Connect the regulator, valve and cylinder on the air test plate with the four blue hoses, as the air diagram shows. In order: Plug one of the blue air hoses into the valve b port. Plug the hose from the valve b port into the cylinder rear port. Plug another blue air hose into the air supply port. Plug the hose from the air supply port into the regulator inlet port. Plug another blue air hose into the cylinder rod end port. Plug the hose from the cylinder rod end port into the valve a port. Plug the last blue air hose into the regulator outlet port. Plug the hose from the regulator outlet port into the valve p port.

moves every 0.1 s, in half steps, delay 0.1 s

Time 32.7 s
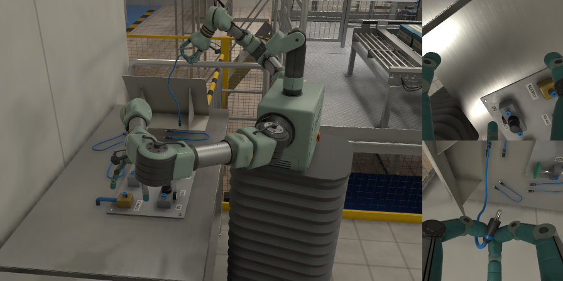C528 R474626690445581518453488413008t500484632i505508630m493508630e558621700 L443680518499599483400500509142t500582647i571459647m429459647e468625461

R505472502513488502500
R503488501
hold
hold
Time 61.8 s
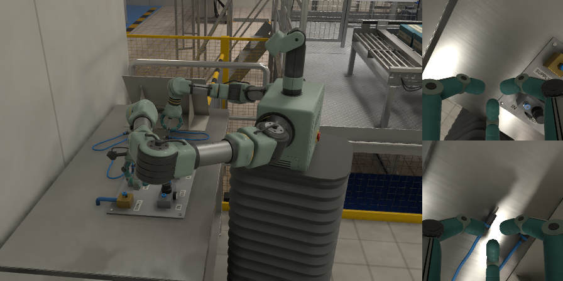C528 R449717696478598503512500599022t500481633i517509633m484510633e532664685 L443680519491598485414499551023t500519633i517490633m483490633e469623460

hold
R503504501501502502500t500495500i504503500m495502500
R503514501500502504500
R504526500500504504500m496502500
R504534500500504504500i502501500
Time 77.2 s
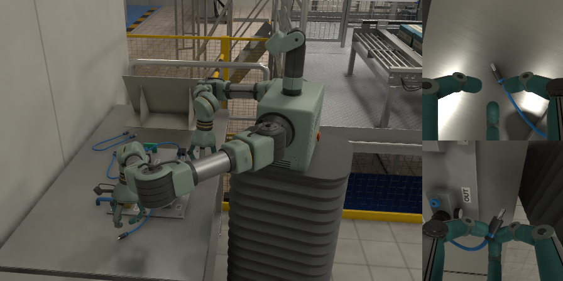C528 R492695575493599487584499445007t500486633i504508632m492508631e499648651 L429714513483597482427500569032t500524633i521488633m479488633e467641461

hold
hold
hold
L503504501
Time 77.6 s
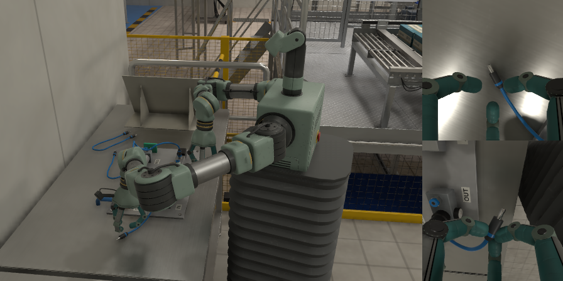C528 R492695575493599487584499445007t500486633i504508632m492508631e499648651 L429717513483597483428499569032t500524633i521488633m479488633e467643461

L502514499498502501500
L502528499
L503536501
L503538501
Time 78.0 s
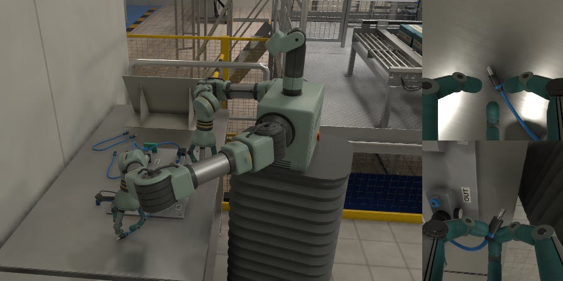C528 R492695575493599487584499445007t500486633i504508632m492508631e499648651 L429720513482597482428500570032t500524633i521488633m479488633e467644461

L501532502
L503520501
L503510501
hold
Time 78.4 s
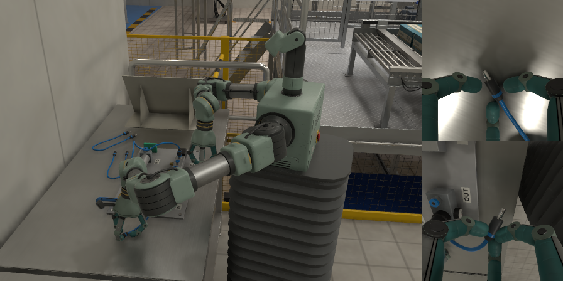C528 R492695575493599487584499445007t500486633i504508632m492508631e499648651 L429726513482597482428500570032t500524633i521488633m479488633e467648462

L503502501
Lm499499501
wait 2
L502502499t500494500i495503500m503502502
L502504499t500495500m503502501
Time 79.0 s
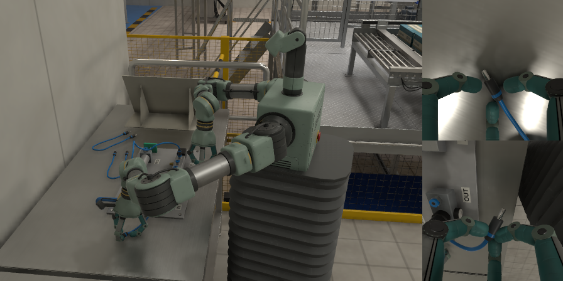C528 R492695575493599487584499445007t500486633i504508632m492508631e499648651 L429726513482597482428500570031t500524633i521488633m480488631e467648462

L502506499t500495499
L502506499t500496499i495503499m503502501
L502506499t500497500i495503500
Lt500497500m502502502
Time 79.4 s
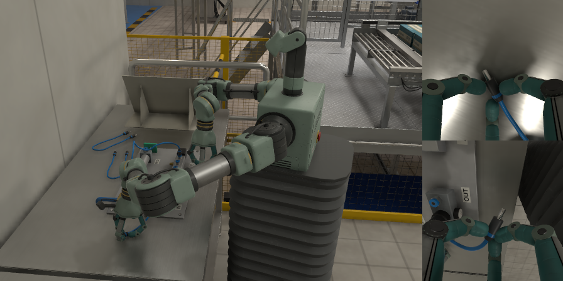C528 R492695575493599487584499445007t500486633i504508632m492508631e499648651 L429727513483597483428500570019t500518632i515492633m485491630e467648462

L502506499498500501500t500502500i500500499m502502502
Lt500499499i497502497m500501500
Lt500495496i492505493m505504497
Lt500489494i487508491m508506494
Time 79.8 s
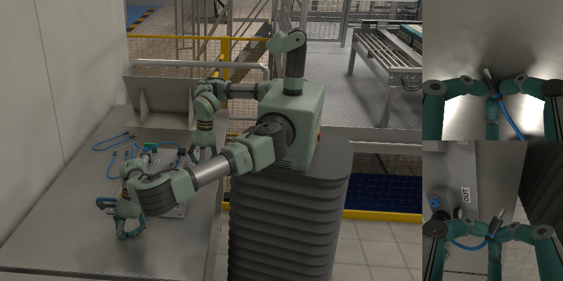C528 R492695575493599487584499445007t500486633i504508632m492508631e499648651 L429727513483597482429500570016t500518632i513492632m488492630e467649462

Lt500489494i487508490m510507493
hold
Li492509492
L501502497i493509493
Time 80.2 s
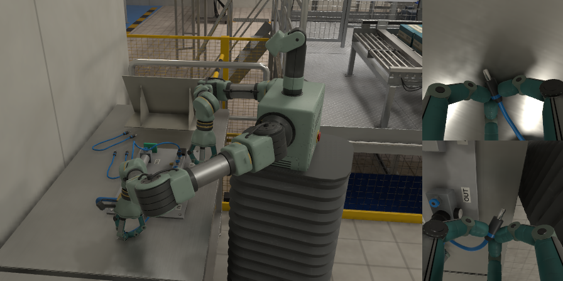C528 R492695575493599487584499445007t500486633i504508632m492508631e499648651 L429727513483597482429500570009t500516631i505492629m491492629e467649463

hold
hold
R499488503500502504500 L501494497t500485490i487513485m515511487
R497474506500506509500 L501480497t500479484i481517475m521515478
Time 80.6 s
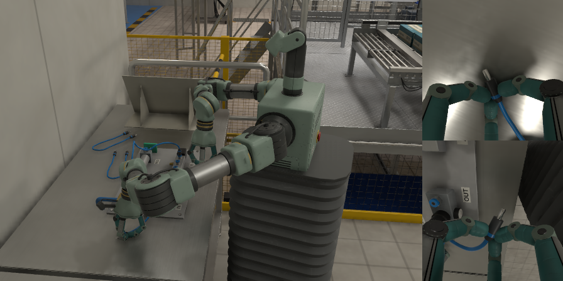C528 R492695575493599487584499445007t500486633i504508632m492508631e499648651 L429727513483597482429500570009t500516631i505492630m490492629e467649463

R493454513500514513500 L504456503504498500500i481517475m522515477
R490434521500520518500 L506426511510498497500t500481487i483516479m519514481
R487412527499526525500e508416520 L511398521520496494500t500484491i487514485m516512486
R483396532498530530500 L514378531529492491500
